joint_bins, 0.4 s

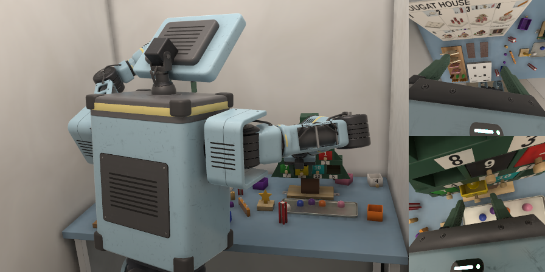R joints 95 41 -106 99 -121 51 -126, 558 -180 122, 51 16 -85, 31 -95 0, 56. L joints 120 44 -88 82 -76 110 -139, 480 296 415, 0 0 -100, 0 -100 0, 110. Torso joints 517. Base. Camera -937 -794 765, 78 55 -28, 55 -83 -8

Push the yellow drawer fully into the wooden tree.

128 129 128 130 128 128 128 131 128 128 128 128 128 128 128 255 128 128 128 128
